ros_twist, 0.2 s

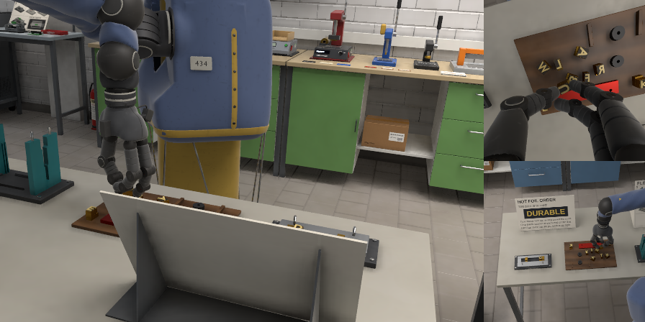R 659 -304 952, 1 2 -100, 77 64 2, 2, tips 0 -20 176, 15 17 180, -15 -7 164. Base. Camera 1599 -323 1358, -90 26 -35, 26 97 4

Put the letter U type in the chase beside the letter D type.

twist: {linear: {x: 0.117, y: 0.215, z: 0.019}, angular: {x: 0.02, y: -0.01, z: 0.81}}
gripper: {position: 0.000}
thumb: {thumb_x: 0.000, thumb_y: 0.000, thumb_z: 0.000}
index: {index_x: 0.000, index_y: 0.000, index_z: 0.000}
middle: {middle_x: 0.000, middle_y: 0.000, middle_z: 0.000}
cmd_vel: {linear: {x: 0.000, y: 0.000}, angular: {z: 0.00}}
